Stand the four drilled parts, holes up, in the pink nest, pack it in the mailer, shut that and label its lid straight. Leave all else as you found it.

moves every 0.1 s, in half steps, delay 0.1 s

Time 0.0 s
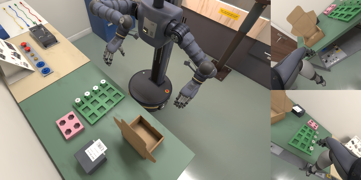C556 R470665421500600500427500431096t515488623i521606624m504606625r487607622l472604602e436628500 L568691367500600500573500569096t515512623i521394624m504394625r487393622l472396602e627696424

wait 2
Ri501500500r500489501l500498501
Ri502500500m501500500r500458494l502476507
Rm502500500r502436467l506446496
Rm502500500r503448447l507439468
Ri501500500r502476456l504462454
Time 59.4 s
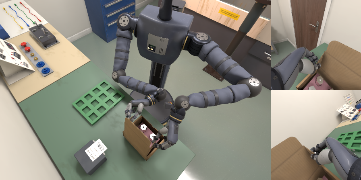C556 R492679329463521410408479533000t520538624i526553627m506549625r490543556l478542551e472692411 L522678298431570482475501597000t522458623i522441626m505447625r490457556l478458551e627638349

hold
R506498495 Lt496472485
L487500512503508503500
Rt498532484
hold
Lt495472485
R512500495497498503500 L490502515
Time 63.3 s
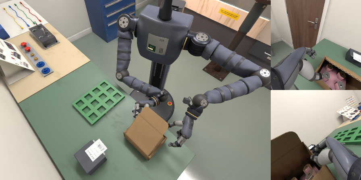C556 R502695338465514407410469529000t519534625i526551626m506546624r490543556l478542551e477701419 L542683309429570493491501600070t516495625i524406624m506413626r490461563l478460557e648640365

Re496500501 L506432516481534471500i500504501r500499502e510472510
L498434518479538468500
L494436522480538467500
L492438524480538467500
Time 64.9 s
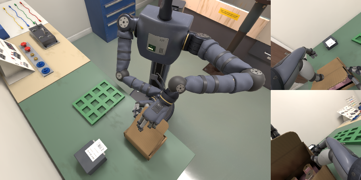C556 R502695338466514407409469529000t517534625i525551626m506547625r490543556l478542551e477701419 L512662317488599490572516567070t515496625i523411625m506411625r490460566l478461559e617620346

Le501494501
hold
hold
L514508506500496500500
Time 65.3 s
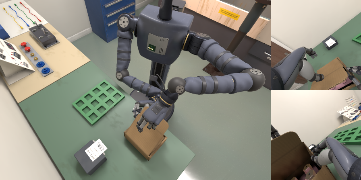C556 R502695338466514407409469529000t517534625i525551626m506547625r490543556l478542551e477701419 L512663317487599489572517567070t515496625i523411625m506411625r490460566l478461559e616620346

Rt499531487i494483493m499496498 L526518511500490500500
Rt500537482i493480491m499493496 L529528517
Rm499492496 L525534521
Ri492480490 L519540518t499500500
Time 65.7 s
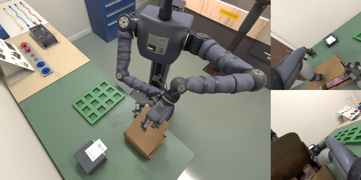C556 R502695338465514407410469529000t518535625i525551626m507547625r490543556l478542551e477701419 L517667319487598488569517570069t516495625i523411625m506411625r490460566l478461559e620622347

Rm498493496 L512548513t499502500
L504554504
L499554499t498503499
Rm499491495 L492550491t497503499e492516494
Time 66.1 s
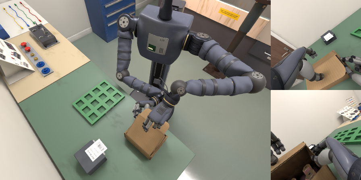C556 R503696337465514407410469529000t517535625i524552626m506547625r490543556l478542551e478701419 L519676321488599489569517571068t517494625i523411625m506411625r490460566l478461559e623627347

L488546487e485510492
L489528488t498501500e492510494
hold
L499504499
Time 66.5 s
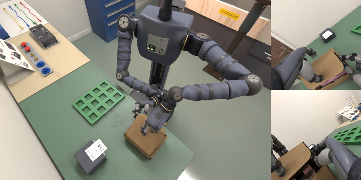C556 R502696337465514407410469530000t517535625i524552626m506547625r490543556l478542551e478701419 L517683319488599489569516571073t515498624i523411625m506411625r490460566l478461559e620629346

Lt499498501
Rt500528488i495484493m499494496 Lt499497501
R501500504t499510497i498495498m500498499 Lt500496501
Rt500499500i500501500m500501500 Lt500495500
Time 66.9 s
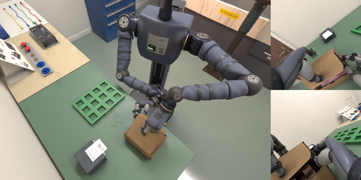C556 R502696337465514407410469529000t517535625i525552626m506547625r490543556l478542551e478701419 L517683319488599489569517571073t514499624i523411625m506411625r490460566l478461559e620629346

R504500504t500498500i500502500m500502500 Lt500495500
Rt500497500i500503500m500504500 Lt500495500
R501502504t500496500i500503500m500505500
R499502501500496500500t499493499i500512500m500513500r500498504l500498504 Lt500495500
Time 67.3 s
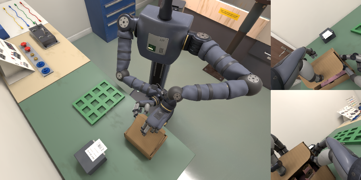C556 R503696338466514407409469529006t518532625i525555626m506550625r490543556l478542551e477701420 L517683319488599489569517571071t514497624i523411625m506411625r490460566l478461559e620629346

R500500500507488496500t498497499i499509499r500499504l500499503 Lt501495501
R500500500513478491500t498502500i499504499r500498507l501498506
R500500503516472488500l501500503e464514528
R500500503519472488500r500500504l500500503e472524543 Lt500495500
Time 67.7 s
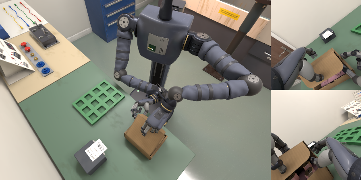C556 R504696338478521405406471516018t516529624i524563626m506562625r490541562l478540556e473702422 L517683319488599489569517571071t515496625i523411625m506411625r490460566l478461559e620629346

R500498503519472488500r500500502l500500502e477524546
R499498501517470487500r500500502 Lt501495500
R496502504519472485500
R491504508520476484500r500500502l500500501
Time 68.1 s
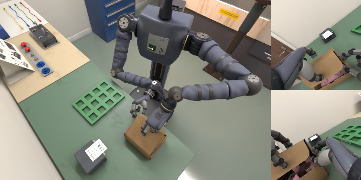C556 R504696339502536407402480491016t516531625i524563626m506562625r490541565l478540558e467706430 L517683319488599489569517570070t515495624i523411625m506411625r490460566l478461559e620629346

R487506512522480482500
R487508515522482482500
R490514512516486488500l501499501
R494520505510494493500 L497504500500498500500
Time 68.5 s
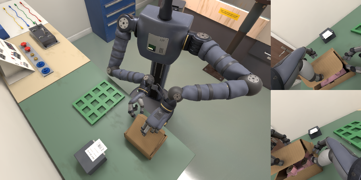C556 R503698342520548415403495474016t516531625i524563626m506562625r490541566l478540559e459706435 L517683319488599489569517570069t515495624i523411625m506411625r490460566l478461559e620629346

R497516503 L500514500500496500500
R500508500 L501526501499494501500
Rt497500500 L503534503497492503500t502498500
Rt496499500 L500536503496494504500
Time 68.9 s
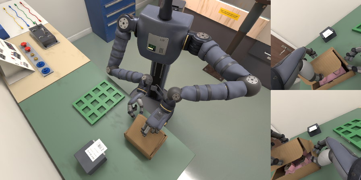C556 R503701343522550417404498473015t518532625i524563626m506562625r490541567l479539560e458707437 L517687320488598488566517573069t515494624i523411625m506411625r490460565l478461559e620631346

Rt495499500 L500538503491498508500r500500501
Rt494499499 L503536503487500512500
L507534507485500514500r500500501
R497502500t493499499 L511530512487498512500
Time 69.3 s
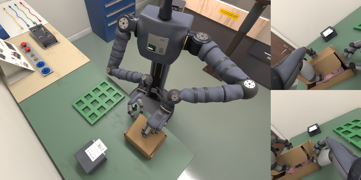C556 R502701343523550417404498473015t518532624i524563626m506562625r490541567l479539560e458707437 L518694320482596480564527572070t515496624i523411625m506411625r490460566l478461559e621637346

R484490512e480494505 L511518515498500504500
R468478527501498501500t493499500e461490514 L511508515510500493500
R453476535504490507500t494501500e441486528 L511510512515500486500
R449480533505478514500t501501501e424476535 L508520512516500485500t499498501m500504500
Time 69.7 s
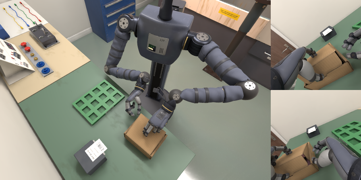C556 R498698347523551417404497471017t511530624i524563626m506562625r490541567l479539560e454705438 L520696323482596481564527572072t517494624i524408625m506407625r490460566l478461559e624640348

R451486529508468520500t504501501e407460540 L508524509515500486500t499502500i500504501m500506500e486486494
R454488524512462525500t504501500e402444542 L507524507512500489500m500507500
R452488522513458526500e404432543 L504516504507500493500m500507500
R454488524513458526500e408424545 Lt499501500i500500499m500506500
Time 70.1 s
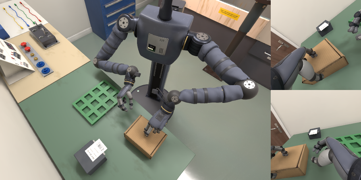C556 R489695352532560427413487452016t514531625i524563626m506562625r490541567l479539560e435697446 L522700325489599489565516574070t516495625i524411626m506408625r490460566l478461559e622638347

R454488524513458526500 Li500499500m500506500
R455488522515458527500 Li500499500
R455490522515458527500
R455490522513458526500
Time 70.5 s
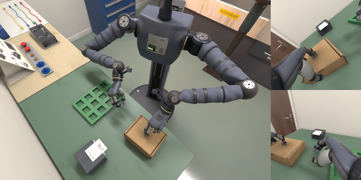C556 R478693359539576448441477423016t515531624i524562626m506562625r490541567l479539560e417680456 L522701325490599490566514574070t515496625i524411626m506411625r490460566l478461559e622637346

R454490521513458526500
R457488521513458526500
R457488521513458526500
R457490521513458526500
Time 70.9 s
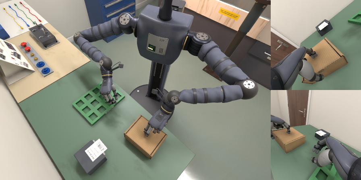C556 R468691365536588468473477407016t515531624i524562626m506562625r490541567l479539560e407662465 L522701325490599490566514574070t515496625i524411626m506411625r490460566l478461559e622637346

R458490522515458527500
R458490522515458527500
R459492524513458526500 Lm500503501
R459492524513458526500
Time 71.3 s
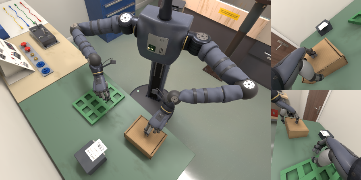C556 R458690370524596487507484401016t515531624i524562626m506562625r490541567l479539560e404650470 L522701325490599490566514574070t515496625i524411626m507411625r490460566l478461559e622637346

R461492523515456527500
R461490523515456527500 Lm499503500
R462492524515458527500e497480491
R464492523515460525500 Lm499502500
